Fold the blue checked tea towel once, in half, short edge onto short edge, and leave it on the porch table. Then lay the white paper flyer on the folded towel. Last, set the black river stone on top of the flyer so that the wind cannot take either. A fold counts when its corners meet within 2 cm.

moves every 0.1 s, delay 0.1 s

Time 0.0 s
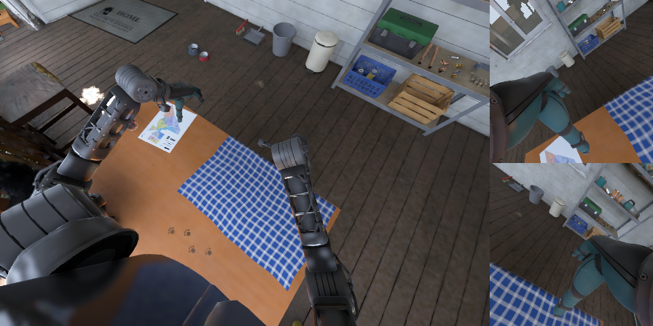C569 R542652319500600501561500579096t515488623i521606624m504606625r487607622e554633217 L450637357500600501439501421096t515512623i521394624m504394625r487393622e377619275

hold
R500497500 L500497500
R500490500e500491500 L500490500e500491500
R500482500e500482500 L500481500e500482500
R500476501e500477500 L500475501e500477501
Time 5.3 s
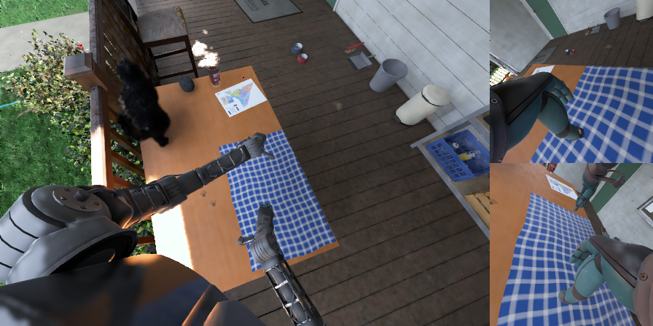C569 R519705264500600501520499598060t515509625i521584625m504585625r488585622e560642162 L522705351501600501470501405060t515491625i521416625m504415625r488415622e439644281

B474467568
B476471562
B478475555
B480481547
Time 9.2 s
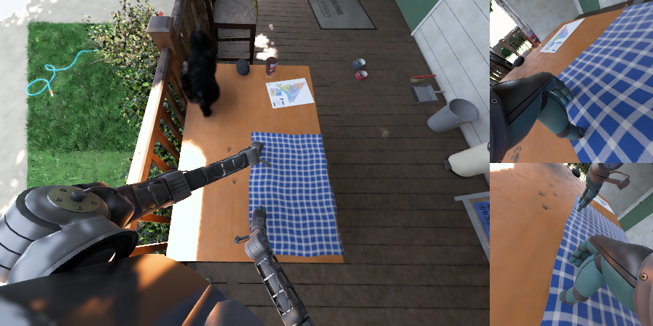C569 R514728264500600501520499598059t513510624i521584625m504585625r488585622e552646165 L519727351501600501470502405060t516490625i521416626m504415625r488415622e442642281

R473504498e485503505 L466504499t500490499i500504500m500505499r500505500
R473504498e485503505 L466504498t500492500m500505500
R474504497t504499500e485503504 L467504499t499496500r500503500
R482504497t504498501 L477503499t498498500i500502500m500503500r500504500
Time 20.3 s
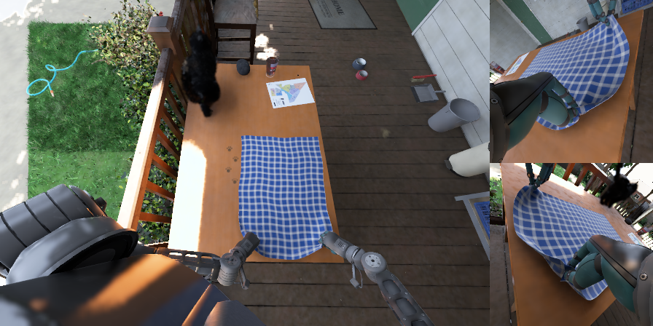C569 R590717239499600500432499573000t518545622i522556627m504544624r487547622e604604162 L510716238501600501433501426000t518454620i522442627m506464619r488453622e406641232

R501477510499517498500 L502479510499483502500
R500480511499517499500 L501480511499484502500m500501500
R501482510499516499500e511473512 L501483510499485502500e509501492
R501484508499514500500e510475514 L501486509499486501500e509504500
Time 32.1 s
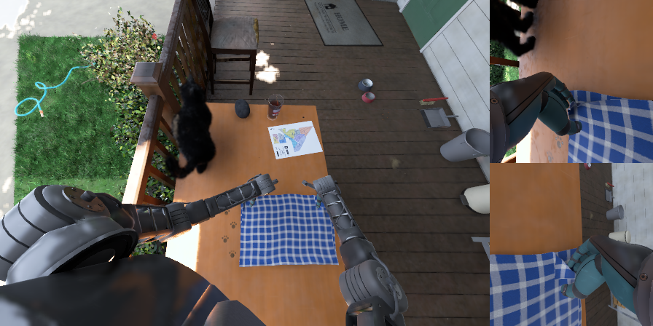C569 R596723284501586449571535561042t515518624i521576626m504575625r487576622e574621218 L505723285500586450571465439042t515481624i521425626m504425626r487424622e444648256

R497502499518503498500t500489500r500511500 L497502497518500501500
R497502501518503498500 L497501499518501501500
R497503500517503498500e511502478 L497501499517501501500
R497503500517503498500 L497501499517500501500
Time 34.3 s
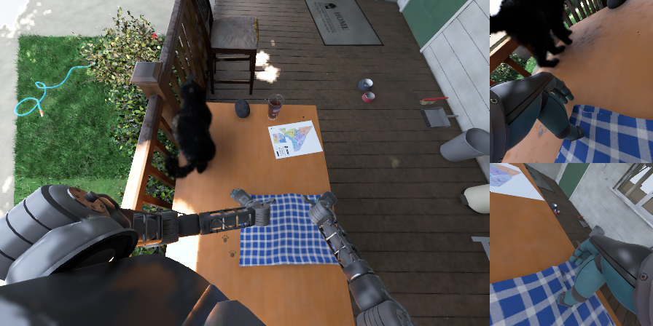C569 R597727288505600503578494562070t515504624i521589625m504589625r487590622e583627196 L500725289496600504571506430060t515490624i521416625m504415626r487415622e436649250

R519499513 L493501509
R519499513 L493501509
R520499513 L494500509
R519499513 L493500509
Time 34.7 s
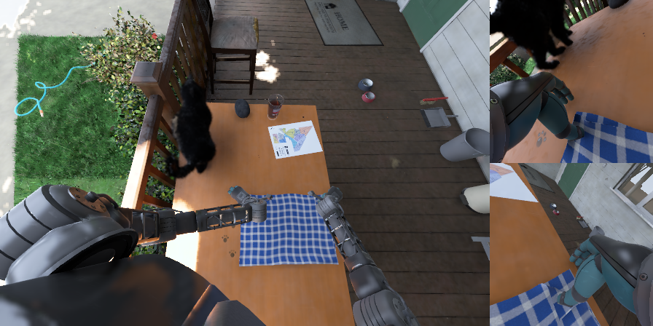C569 R605726294504600503578494562070t515504624i521589625m504589625r487590622e582626202 L497725293496600504571506430060t515490624i521416625m504415626r487415622e433649252

R517500512 L493500508
R511499508 L495500505
hold
R501500499
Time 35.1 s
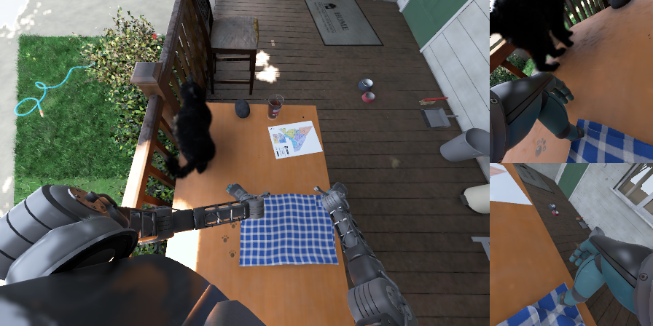C569 R611726298504600503578494562070t515504624i521589625m504589625r487590622e579624208 L495725296496600504571506430060t515490624i521416625m504415626r487415622e431648253

hold
hold
hold
L501500500
hold
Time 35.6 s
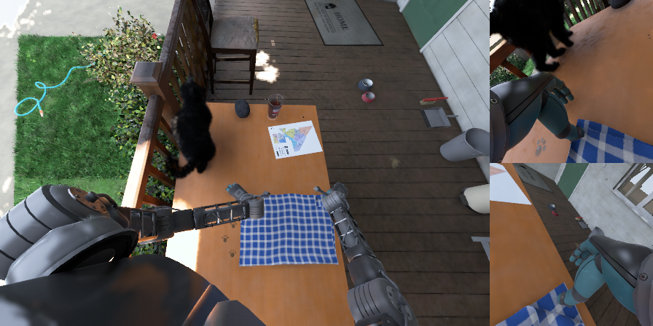C569 R611726298505600503578494562070t515504624i521589625m504589625r487590622e579624208 L495725295496600504571506430060t515490624i521416625m504415626r487415622e431648253

hold
hold
Le499500509
Le497499521
L500499502e497497529
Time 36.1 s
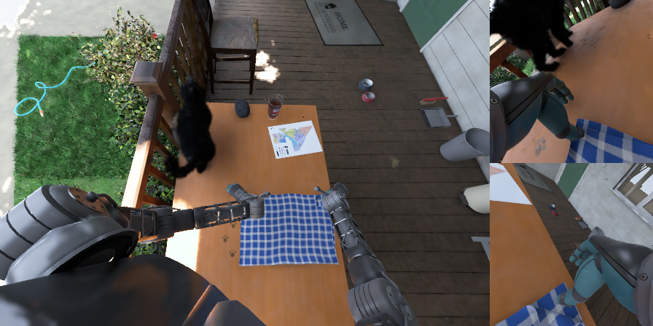C569 R611726298505600503578494562070t515504624i521589625m504589625r487590622e579624209 L495725295496600504571506430060t515490624i521416625m504415626r487415622e431648254

Le498495531
Le500494531
Le501494530
Le503493529
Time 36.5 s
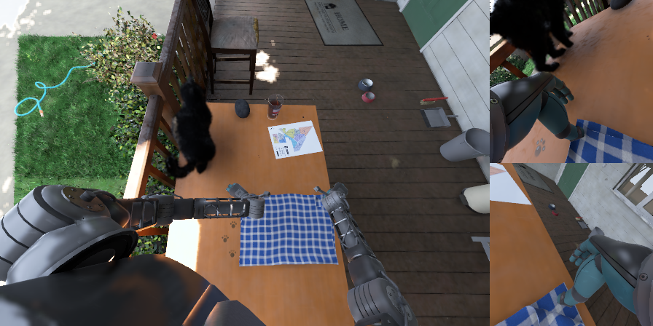C569 R611726298505600504578494562070t515504624i521589625m504589625r487590622e579624208 L495725295496600505571506430060t515490624i521416625m504415626r487415622e430647267

R500495500e507496497 L503493498e503494522
R499486499e514493492 L507482495e502496511
R499483497 L513480488499504500500e503499503
R497488496 L518486482499510500500e506500500
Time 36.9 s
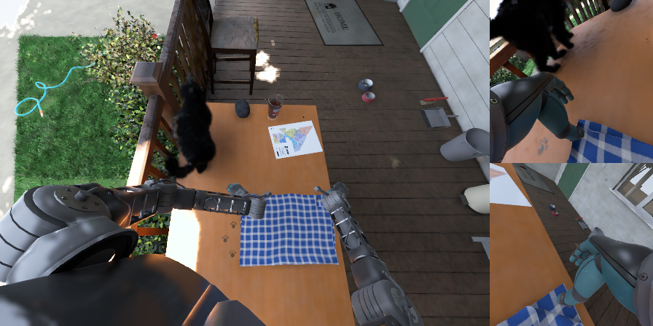C569 R611724298505600504578494562070t515504624i521589625m504589625r487590622e582623207 L496722294496600505571506430060t515490624i521416625m504415626r487415622e431644276

R494495495500499500500 L523493478499515500500
R493498494500498500500 L526497476499518500500
R493500493 L529500474499519500500
R493500493500498500500 L529501474499518499500
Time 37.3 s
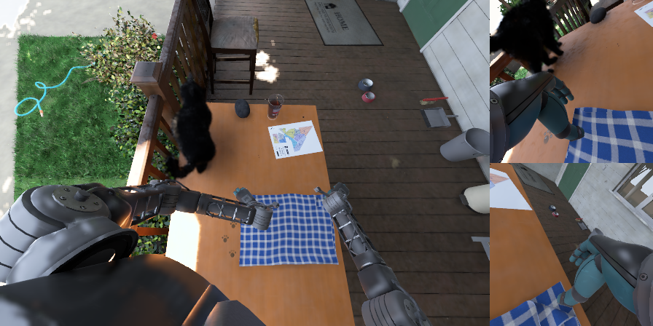C569 R609720295505600504577494563070t515504624i521589625m504589625r487590622e586622201 L507718284497600504552505415060t515490624i521416625m504415626r487415622e437645274

R492500494 L529500474499518499500e518500496
R493501493500498500500 L528500474499518500500e519499497
R493501493 L529500474499518500500e519499496
R492500493500499501500 L529500473499519499500e518499495
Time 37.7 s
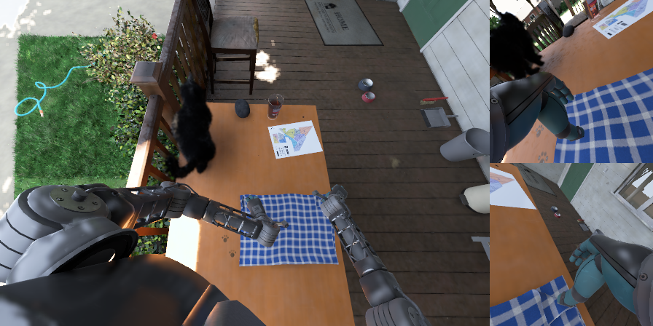C569 R606720292505600504576494565070t515504624i521589625m504589625r487590622e587623198 L519718273498600504528504404060t515490624i521416625m504415626r487415622e445645272

R492500494500498500500 L528501474499519499500e518499494
R493500494500498500500 L528501474499518499500e518498494
R493501494 L529500474499518499500
R493500493500499500500 L529500474499518500500
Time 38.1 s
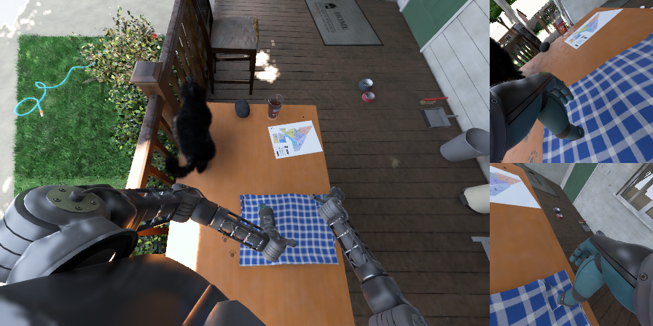C569 R602720290504600504574494567070t515504624i521589625m504589625r487590622e588623195 L531718262499600503501503400060t515490624i521416625m504415626r487415622e453644270

R493501493500498500500 L528500474499518500500
R493501493 L528500474499518499500
R493502494500499500500 L526503476499518499500
R494504495500499500500 L523506479499517500500e517495496
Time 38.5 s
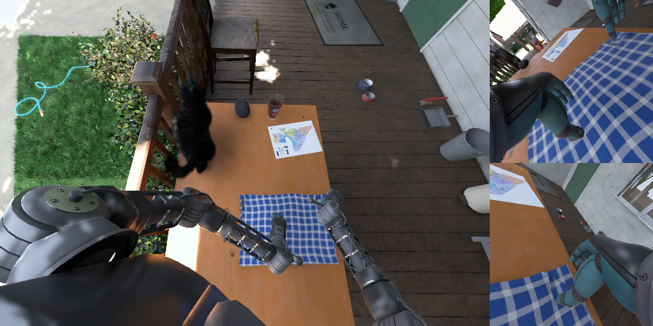C569 R600721287504600504573494568070t515504624i521589625m504589625r487590622e589623192 L542718252500600503478503403060t515490624i521416625m504415626r487415622e459643267

R496508496500499500500 L517510485499512500500e514495495
R498512498 L510514491e510497491
R498514499 L503517495499501500500
R498514499 L501517498
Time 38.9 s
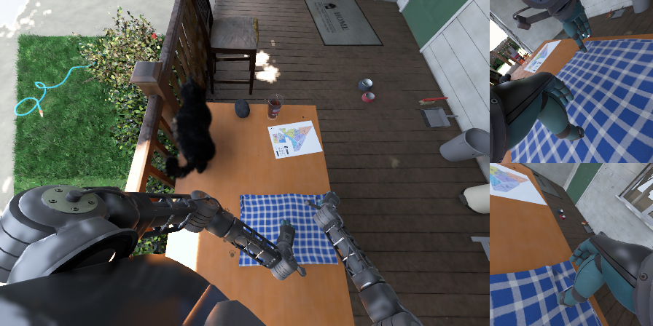C569 R598724285505600504572494569070t515504624i521589625m504589625r487590622e587624192 L550723245500600502461502408060t515490624i521416625m504415626r487415622e465641263

R500509500 L501512500e506498498
Le504498502
L499502501
Li500499500
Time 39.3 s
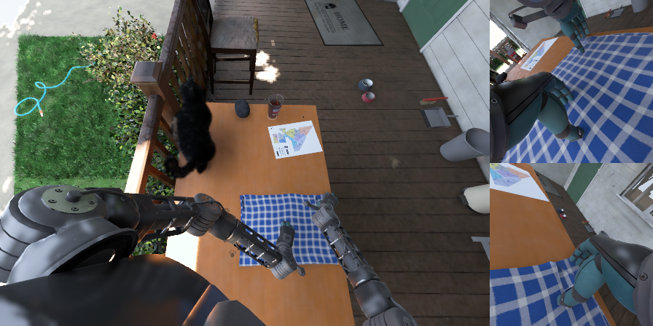C569 R598727285504600504572494569071t514503624i521589625m504589625r487590622e585626193 L550727245501600501461501408060t515491624i521416625m504416625r487415622e468640261

Rt501502500 L499502500500500500500m501500500
hold
Le502498502
Rt501503501 Lt501500500e506496506
Le508494508
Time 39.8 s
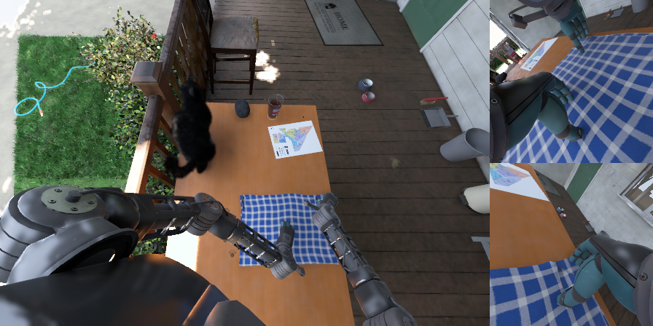C569 R598727285504600504572494569071t515503624i521589625m504589625r487590622e586626193 L550727245501600501461502408060t514491624i521416625m504416625r487415622e469640263

R501501501 Li501499500
R503501503 L499504501
R507501506t501504500
R511501510 L499504500
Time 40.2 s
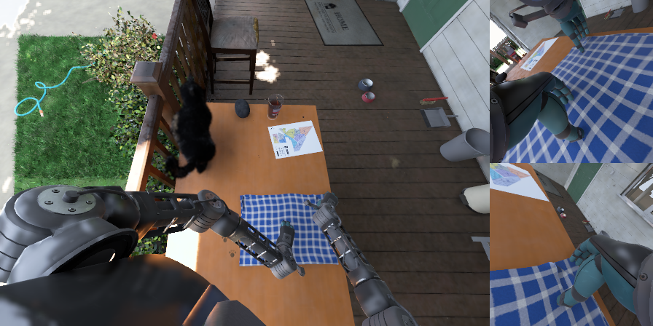C569 R598727286504600504572495569072t515502625i521589625m504589625r487590622e585626194 L550727245501600501461501408060t514491624i521416625m504416625r487415622e470639264

R513501513t501505500e497497515 Lt502499501i500498500m500499501
R514500513t501506500
R515500513t501508501
R514501513t500506501 L498505500
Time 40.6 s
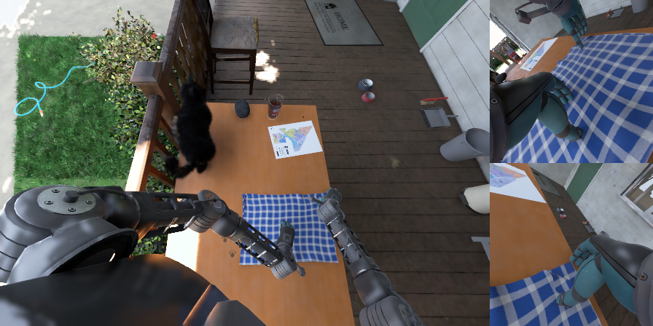C569 R604727291504600504572494569070t516504624i521589625m504589625r487590622e584625199 L551727245501600501461501408061t514491625i521415625m504416625r487415622e470639264

R514500513 Lt502500500r500501500
R515500513t500509501 Lt502496500i500504500m500502500r500506500
R513500511t500509500 Lt502490500i500507500m500504500
R506500506 Lt502486499i500509500m500505500r500505500
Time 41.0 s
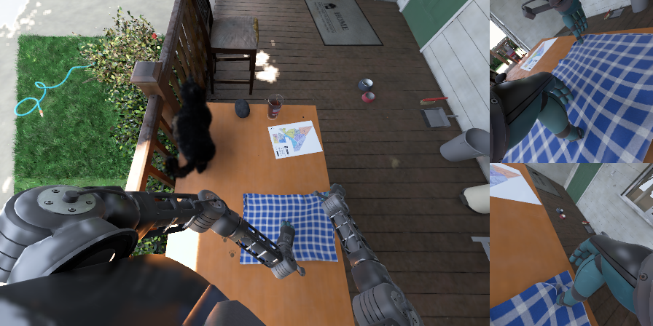C569 R610727297504600504572495569071t515503625i521589625m504589625r487590622e580624207 L551727245501600501461501408059t514490625i521417625m504416625r487419622e470639264

Rt500508500 Lt501489499i500507500r500503500
R500501500 L497505500t501493500m500505500r500504500
Rt500503500 Li500505500m500505500r500506500
Rt500502500 Lt501499500i500504500
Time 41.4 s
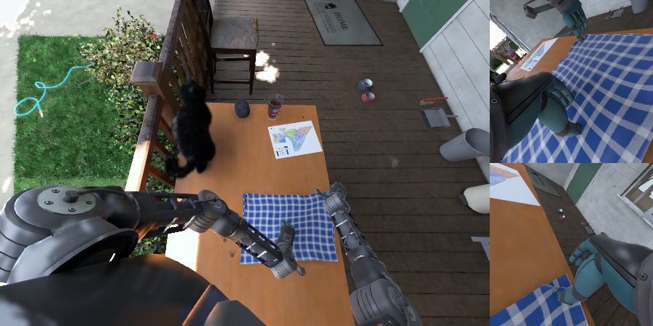C569 R610727298504600504572494569066t515508625i521589625m504589625r487590622e580624208 L551727245501600501461502408047t515482624i521420625m504419625r487423622e470639264

Rt500501500 Lt501500500m500504500r500504500
Li500503500m500504500r500503500
R500501500t501500500 Lt501500500
R503501503 Lt501500500
R506501507t501500500
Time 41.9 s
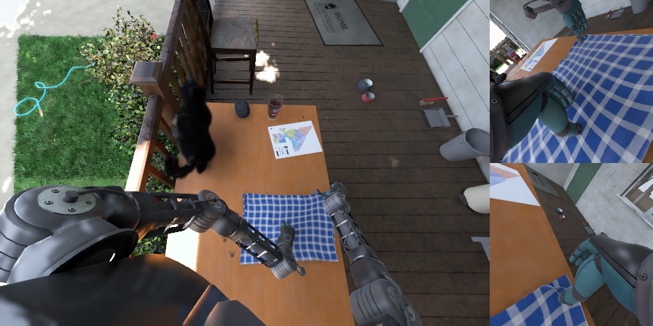C569 R610727298504600504572494569067t515507624i521589625m504589625r487590622e580624208 L551727245501600501461502408046t514483624i521422626m504422625r487429622e470639264

R508500510 Lt501500500
R509498512t500503500
R509499512
R509499511
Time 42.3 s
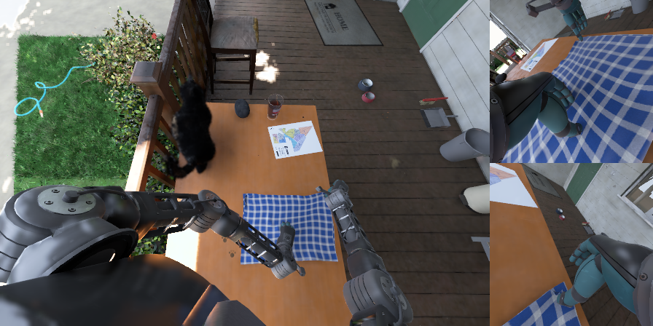C569 R614727302504600504572494569070t515504624i521589625m504589625r487590622e576623214 L551727245501600502461502408046t515483624i521422626m504422625r487429622e470639264

R505499507
Rt500499500
Lr500501500
Rt500498500
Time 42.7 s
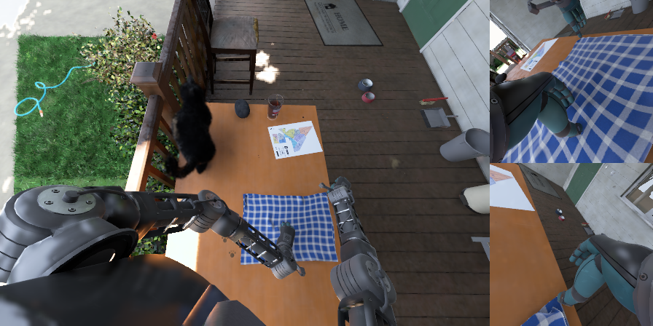C569 R616726305504600504572494569068t515506624i521589625m504589625r487590622e569622221 L551727245501600502461502408045t515483624i521423626m504423625r487429622e470639264

hold
hold
R499501499
R498502498
hold
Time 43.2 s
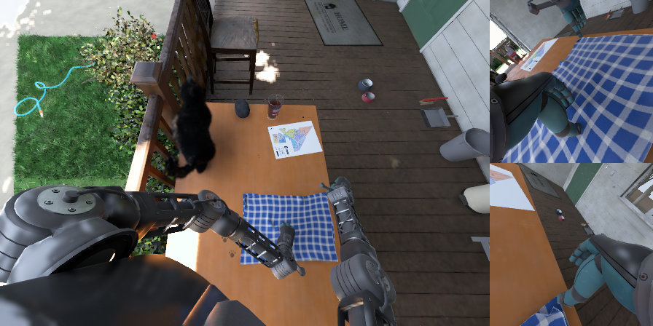C569 R616726305504600504572494569070t515505624i521589625m504589625r487590622e569622221 L551727245501600502461502408044t515483624i521423625m504423625r487430622e470639264

hold
hold
R497494499
R494489498
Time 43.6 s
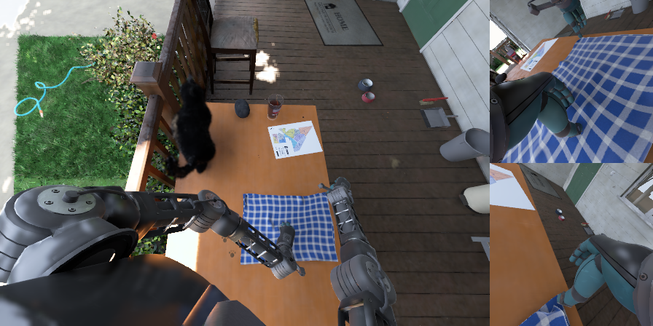C569 R616727305504600504572494569070t515505624i521589625m504589625r487590622e569622221 L551727245501600502461502408044t515483624i521423625m504423625r487430622e470639264

R493494495
R489503496
R491511498
R497512499
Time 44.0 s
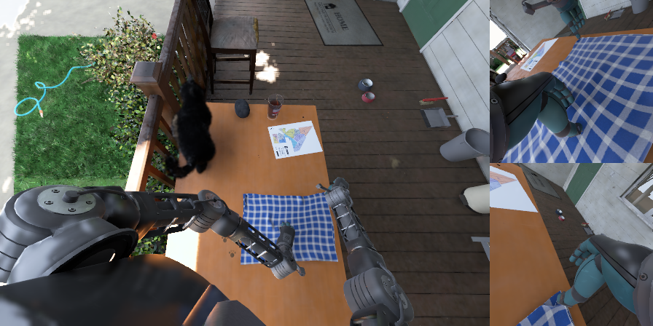C569 R613725303504600504572494569070t515505624i521589625m504589625r487590622e577623214 L551727245501600502461502408044t515482624i521424625m504423625r487430622e470639264

R499508499
hold
hold
R499504498
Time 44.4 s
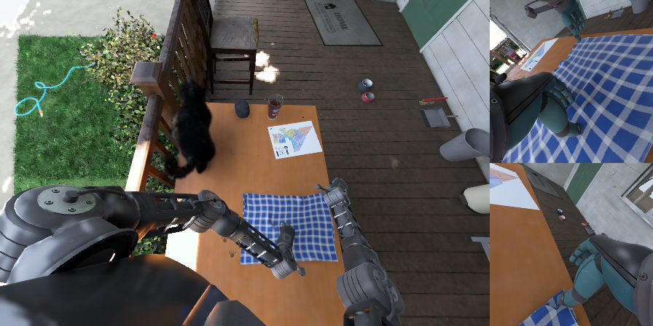C569 R612727304504600504572494569070t515504624i521589625m504589625r487590622e573623217 L551727245501600502461502408044t515483624i521424625m504424625r487430622e470639264

hold
hold
R501502499502499497500t501501501
R503501502505498495500t501502501
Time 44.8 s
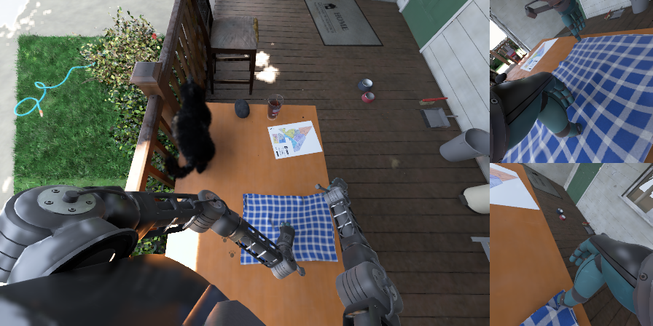C569 R613727304504600504572494569071t515503624i521589625m504589625r487590622e573623217 L551727245501600502461502408044t515483624i521424625m504424625r487430622e470639264

R504500503506497494500
R504500503506497493500
R504500502507497493500t501507501
R504500502507497493500t501508501
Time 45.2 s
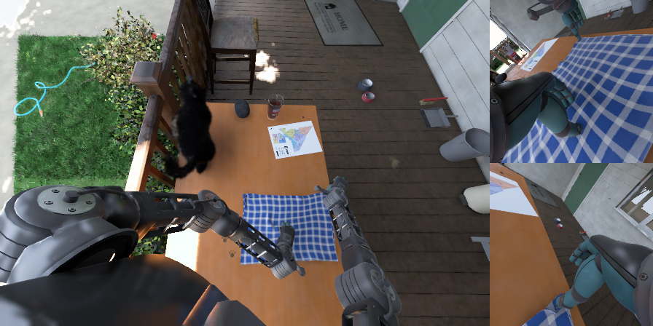C569 R615726306512599512568483571075t515499624i521589625m504589625r487590622e572624216 L551727245501600502461502408044t515483624i521424625m504424625r487430622e470639264

R505500502507497493500t501509501
R503500502507498494500t500510500
R501502499505499496500t500511500
Rt501512500
